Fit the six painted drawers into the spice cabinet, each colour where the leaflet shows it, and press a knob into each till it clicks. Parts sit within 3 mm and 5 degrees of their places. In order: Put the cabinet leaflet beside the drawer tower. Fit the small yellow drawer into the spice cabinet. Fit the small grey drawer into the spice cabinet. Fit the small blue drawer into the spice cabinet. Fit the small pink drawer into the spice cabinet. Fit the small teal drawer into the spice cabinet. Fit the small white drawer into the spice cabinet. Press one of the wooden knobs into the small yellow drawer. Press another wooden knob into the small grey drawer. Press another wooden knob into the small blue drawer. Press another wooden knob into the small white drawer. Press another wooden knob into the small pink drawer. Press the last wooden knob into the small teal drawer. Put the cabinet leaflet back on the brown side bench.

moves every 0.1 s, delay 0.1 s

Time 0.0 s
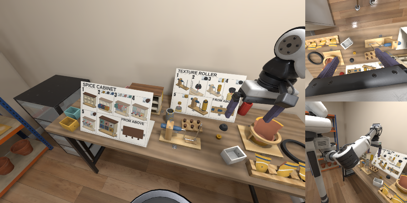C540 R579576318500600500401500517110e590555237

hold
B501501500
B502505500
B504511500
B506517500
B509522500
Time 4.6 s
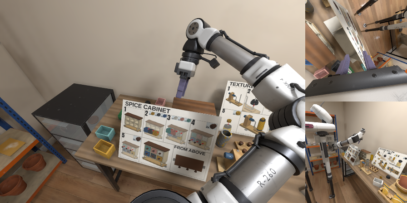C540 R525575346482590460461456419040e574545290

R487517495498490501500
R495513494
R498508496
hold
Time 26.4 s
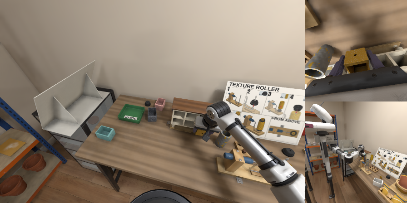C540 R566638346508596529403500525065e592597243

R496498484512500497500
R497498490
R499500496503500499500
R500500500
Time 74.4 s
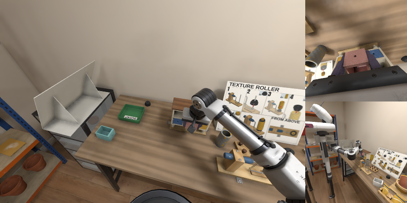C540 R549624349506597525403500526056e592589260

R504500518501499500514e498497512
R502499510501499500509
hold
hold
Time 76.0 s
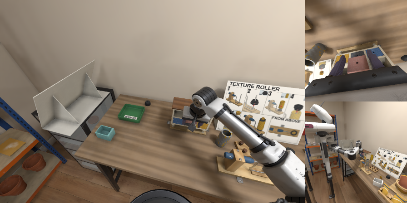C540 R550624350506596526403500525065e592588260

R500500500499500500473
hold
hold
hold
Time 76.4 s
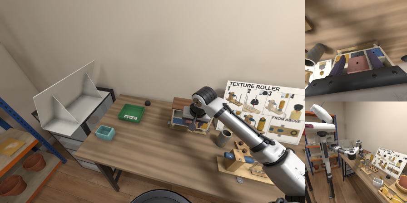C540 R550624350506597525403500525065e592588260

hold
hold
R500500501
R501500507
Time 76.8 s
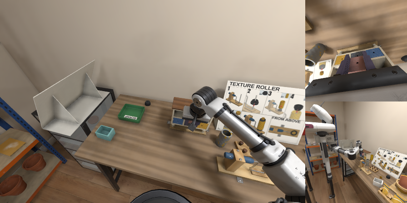C540 R550624350506597525403500525038e592588260

R503500513
R504500515
R504500514
R503500511
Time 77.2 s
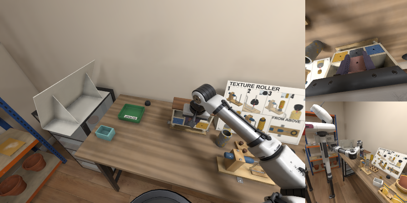C540 R551624355506597525403500525038e592588264

R502500508
R501500505e500496502
R501500504
hold
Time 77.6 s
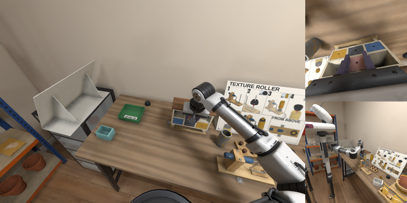C540 R551624357506597524403500525038e591587266

hold
R500500499
R498500493
R493500483500497500500
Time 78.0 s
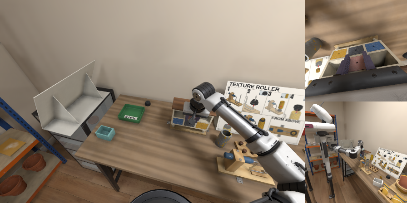C540 R552624357506597524403500525038e591587266

R486499474499492499540
R470498475498484499500
R453498481497478499500e499496510
R441499488497475500500e495494526
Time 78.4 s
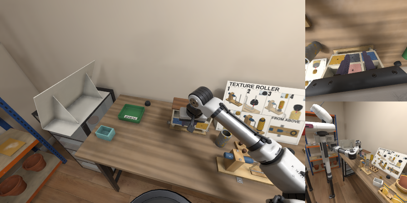C540 R540623347503597523400501505052e592587264

R437500493497475500500e492494536
R435499498497476500500e487496546
R434498502497476501500e482496552
R433498503498476501500e478496553
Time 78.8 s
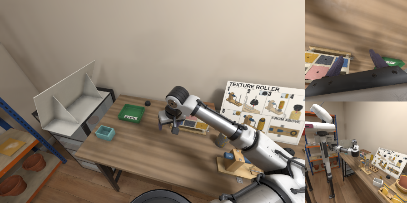C540 R517623345497598520403502474078e589586276

R434499503499477501500e474497552
R435500504500477501500e469497551
R435502505500477502500e465500549
R436503505500477502500e463501546
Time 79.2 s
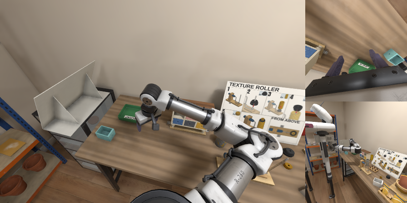C540 R490624347490598516417500444078e578584298

R436503503501477502500e460501543
R436504502501476502500e458503540
R436506503502476503500e455504536
R440512504502476503500e458508530
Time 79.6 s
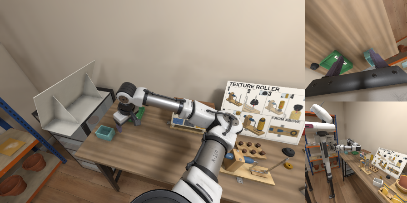C540 R460625348482598511444499417078e557584320

R448516504503477503500e463510523
R464520503502482503500e474513514
R479519503502489502500
R491515502501495501500
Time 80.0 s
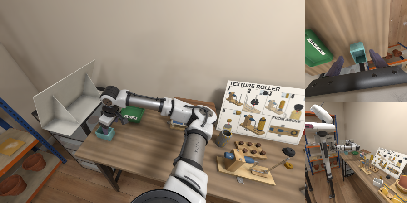C540 R444631349477597508467499406078e546587326

R496510501
R499505501
hold
hold
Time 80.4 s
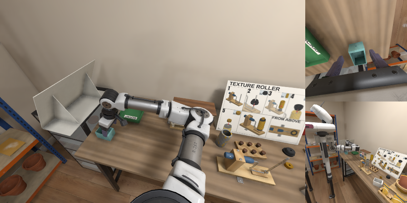C540 R442634350476597508469500405078e544590327

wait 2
R499505500
R498511500
R496520500500499500500
R494526500
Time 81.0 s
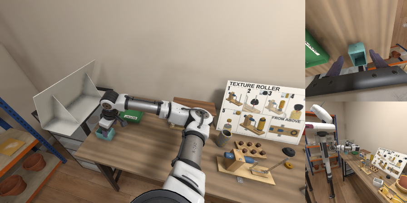C540 R442636350476597508469500405078e544591327

R493529501
R494528502e495511500
R495521502
R496513500
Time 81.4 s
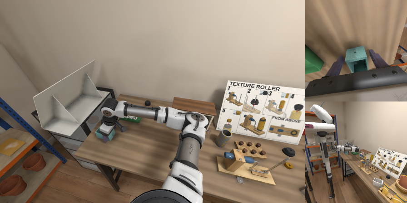C540 R439649350476597508470500405078e542597327

hold
hold
hold
R500500500500500500460
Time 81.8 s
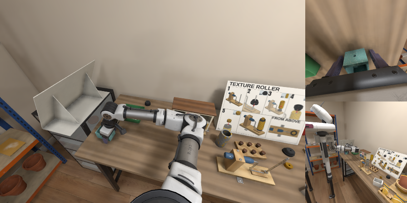C540 R438651350476597508470500405078e541598327

R500500500500500500460
R500500500500500500460
R500500500500500500460
R500500500500500500460
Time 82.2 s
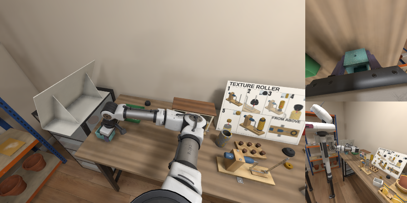C540 R438651350476597508470500405056e541598327

R500500500500500500490
R500495500500500500490
R500487500500500500490
R500478500
R500471501
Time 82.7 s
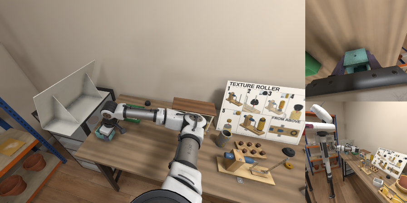C540 R438648350476597508470500405056e541596327

R500475501
R500487500
R500497500
Re501497500
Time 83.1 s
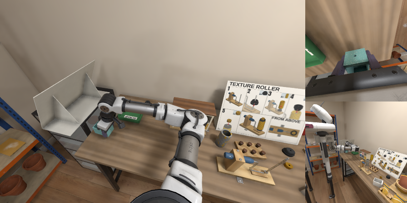C540 R439640350476597508470500405056e541593328

hold
hold
hold
R507499499500502500500
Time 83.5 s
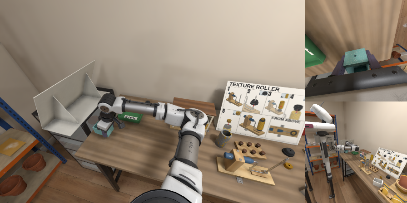C540 R438640350476597508470500405056e541593328

R517496498500505500500
R532490496499510499500
R544484494498514498500e534491482
R551479492498518498500e539487477
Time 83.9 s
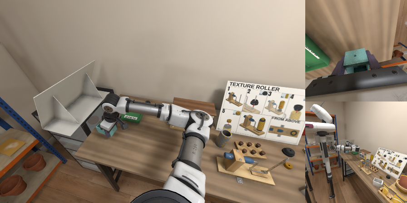C540 R448638349477597510460500408056e551592323

R554476490498521498500e540486473
R558475488497524498500e541486468
R560476488498525498500e540486464
R561479488498527498500e539488460
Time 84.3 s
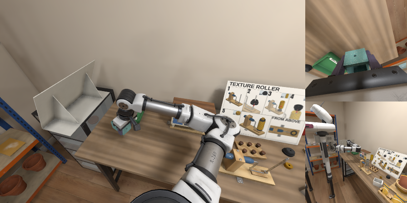C540 R470627345483598513434499425056e568586310

R560483487499528498500e536490457
R560487487499529498500e533492454
R560491488500529498500e531495451
R560496489501530499500e527498448
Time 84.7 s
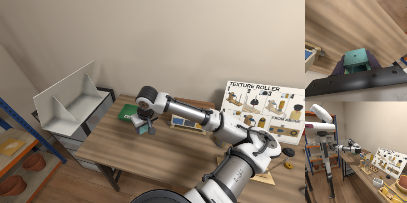C540 R495622340491598517410500456056e582584291

R560500491502531499500e525502446
R559503495502531500500e519503448
R556507500503530500500
R545507509503526500500
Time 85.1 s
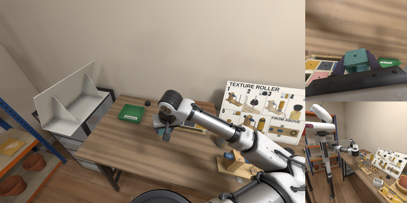C540 R519622337500598522400500499056e591586269

R533508515503521500500
R519504516502513500500
R508501514502506500500
R502500510
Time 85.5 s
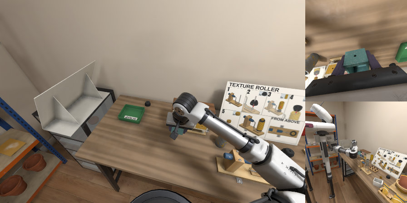C540 R531625342506597524403500524056e591588267

R501500506
hold
hold
R500500500
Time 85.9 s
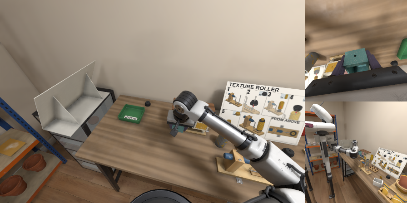C540 R532625345506597525403500525056e591588268

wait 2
R500498502
R501497505499500499500
R501498506
R501499506500500500500
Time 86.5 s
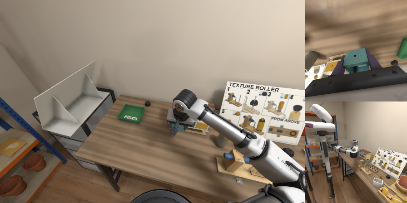C540 R532624346507597524403501525056e591587269

R501499505
R501499504
R501500503
hold
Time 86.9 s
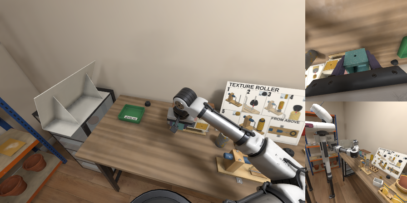C540 R532624348506597524403500525056e590587270

hold
hold
R502500505
R504500512e499496506
R506500521
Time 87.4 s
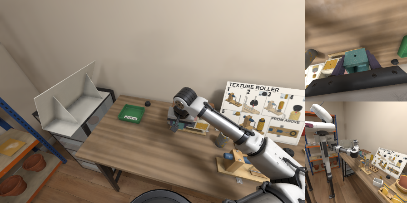C540 R533624350506597524403500525056e590586271

R507500526
R506500524
R505500518500500500514
R503500510500500500509
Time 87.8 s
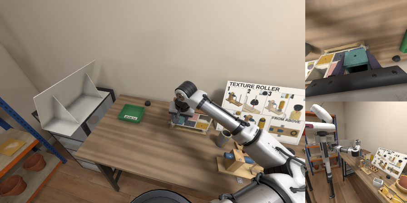C540 R535624359506597524403500525056e589585276

hold
hold
hold
hold
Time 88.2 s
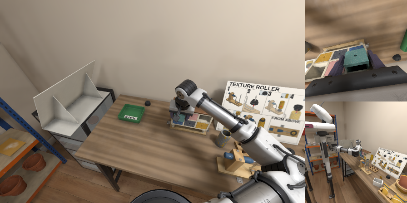C540 R536624360506597524403500525065e588585278

R499500499
R498499493
R496499487
R495499484e503498491
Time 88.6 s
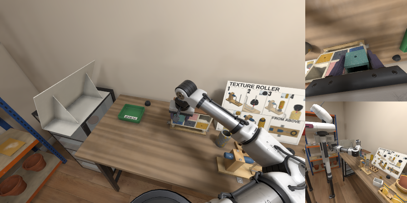C540 R535623358506597524403500525065e589585276

R495500485
R497500490
hold
hold
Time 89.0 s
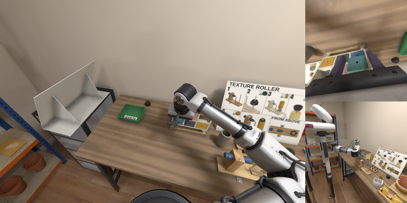C540 R534623354506597524403500525065e589585274

R500500500500500500473
hold
hold
hold
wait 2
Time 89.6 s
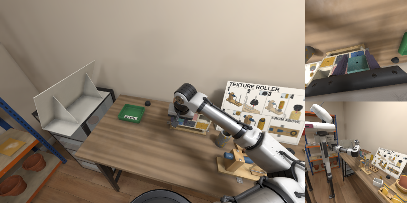C540 R534623354506597524403500525045e590585274

R501500501
R502500507
R503500513
R504500515
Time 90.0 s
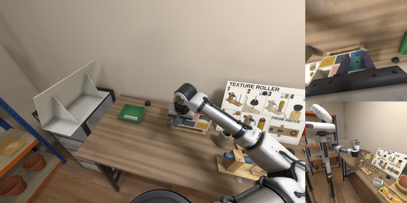C540 R534623355506597524403500525038e589585274

R504500514
R503500511
R502500509
R501500506
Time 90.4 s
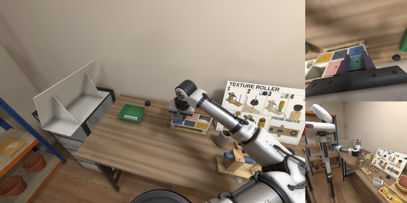C540 R536623361506597524403500525038e588585278

R501500503
hold
hold
R500500498
R498499493
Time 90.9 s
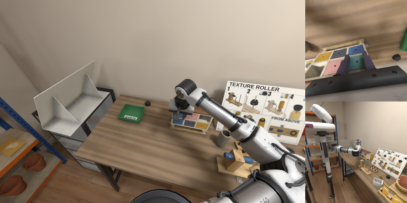C540 R536623361506597523403500525038e588585278

R498497482500497498500e505496487
R502492472499492497540e507493480
R514479467498486496500e509486470
R528468466496482495500
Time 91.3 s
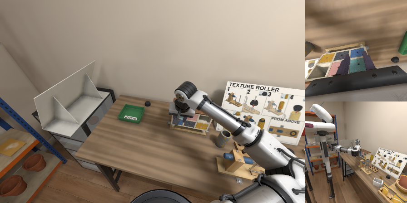C540 R536620353507597524402503517039e591582270

R538461468496481494500
R542464468495481494500e506469453
R545465471495481495500e503468452
R548467471496482495500e499468450
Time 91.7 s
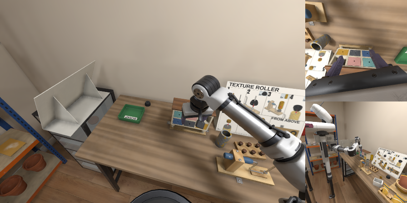C540 R552606340509597520401512490078e593571252

R550471470496482495500e496475452
R552474470495482494500e494480456
R553478470495481495500e491481458
R554481470495481495500e491486462
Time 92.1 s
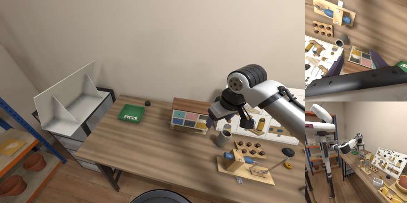C540 R572594328511598517408517464078e591562233

R556486471495481495500e489484465
R557491472495480495500e490489471
R558495472495480495500e493497477
R558499471495480495500e496506482
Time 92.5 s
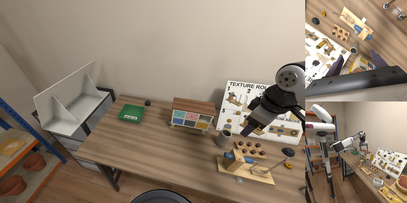C540 R596589316513598514423519439078e587559220

R558505472495480495500e497510486
R558511473495481496500e498512489
R557517473494481496500e500512492
R556521474494481496500e501513494
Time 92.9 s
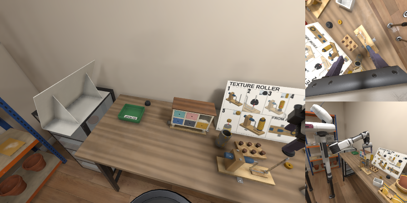C540 R620591304515598511444517419078e587563215

R555526476495481496500e501514497
R554531478495481496500e502515500
R552535478494482496500e503516502
R549537479494482496500e504516505
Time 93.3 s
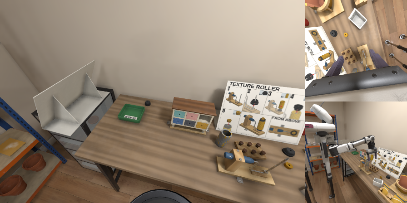C540 R640600295516598508466514407078e587567215

R546542480495482497500e503518505
R543545481495482497500e504524507
R539545484494482497500e505525510
R534544488495483497500e504521511
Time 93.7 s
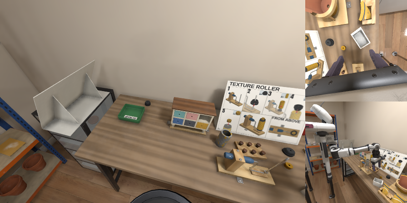C540 R661620285518598505494506400078e589578218

R524537494496487497500
R515527497497491498500
R507517500498495499500
R503512501
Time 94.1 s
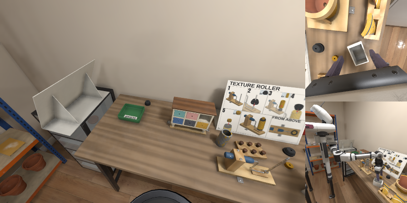C540 R670632282520598503511501401078e590582222

hold
R500502500500500499500
R500500500
hold
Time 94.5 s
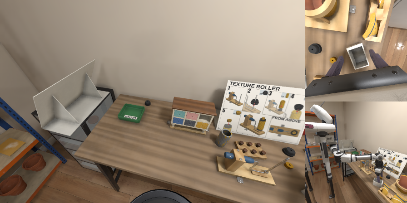C540 R671634282521598502512500401078e590583222

hold
hold
R501504500
R502510500
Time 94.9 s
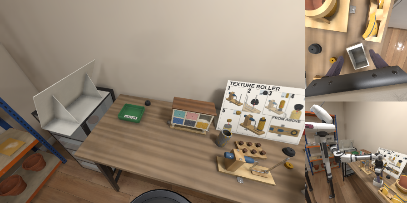C540 R671635282521598503512500401078e590583222

R504520501
R506527501
R506530500
R505527500
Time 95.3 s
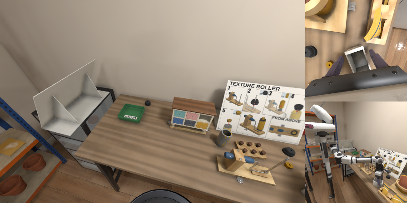C540 R673643282521598502512500401078e590587224

R503520500500499500500
R503513500e500503503
hold
R501502500
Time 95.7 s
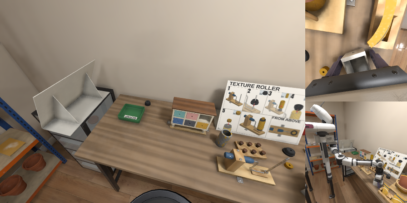C540 R674651282520598503512500401078e590591226

hold
R500500500500500500460
R500500500500500500460
R500500500500500500460
hold
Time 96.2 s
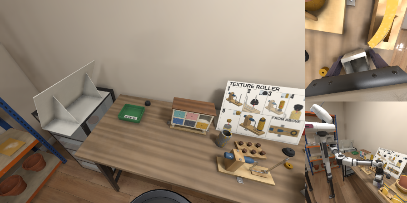C540 R674651282521598503512500401078e591591226

R500500500500500500460
R500500500500500500460
R500500500500500500490
R500500500500500500490
R500495500500500500490
R500487500
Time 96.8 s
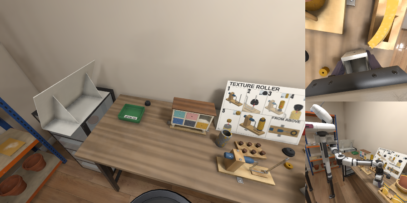C540 R674651283520598503512500401056e591591226

R500478500
R499471500
R499474500
R500486500
